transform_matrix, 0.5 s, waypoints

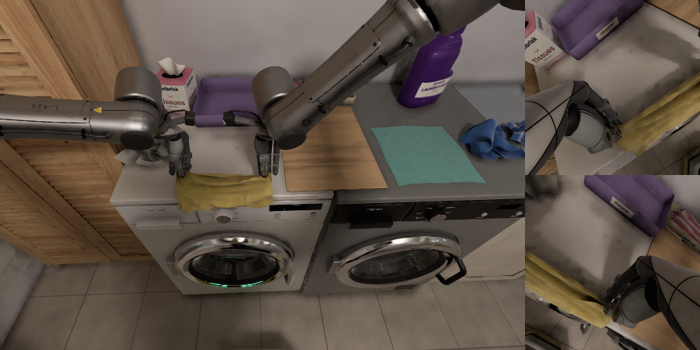R 563 -5 67, -39 0 -92, 92 0 -39, 0, tips 18 48 132, 25 57 134, 7 60 134, -11 55 132. L 561 206 67, -39 -1 -92, -92 0 39, 0, tips 18 -47 132, 25 -61 135, 6 -60 134, -11 -56 131. Base. Head 0 49. Camera 134 2 548, 66 0 -76, 0 -100 0
right matrix: -0.006 0.921 -0.390 0.563 1.000 0.005 -0.004 -0.005 -0.002 -0.390 -0.921 0.067; gripper: 0.000; thumb: 0.018 0.048 0.132; index: 0.025 0.057 0.134; middle: 0.007 0.060 0.134; ring: -0.011 0.055 0.132
left matrix: 0.001 -0.920 -0.392 0.561 -1.000 0.001 -0.005 0.206 0.005 0.392 -0.920 0.067; gripper: 0.000; thumb: 0.018 -0.047 0.132; index: 0.025 -0.061 0.135; middle: 0.006 -0.060 0.134; ring: -0.011 -0.056 0.131
base: 0.000 0.000 0.000
head: 0.000 0.851

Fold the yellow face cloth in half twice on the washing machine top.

right matrix: -0.006 0.910 -0.414 0.604 1.000 0.004 -0.006 -0.005 -0.003 -0.414 -0.910 0.060; thumb: 0.019 0.060 0.127; index: 0.023 0.050 0.132; middle: 0.007 0.055 0.132; ring: -0.011 0.056 0.132
left matrix: 0.000 -0.908 -0.418 0.602 -1.000 0.001 -0.003 0.206 0.003 0.418 -0.908 0.061; thumb: 0.019 -0.060 0.127; index: 0.023 -0.051 0.131; middle: 0.006 -0.056 0.133; ring: -0.011 -0.058 0.131
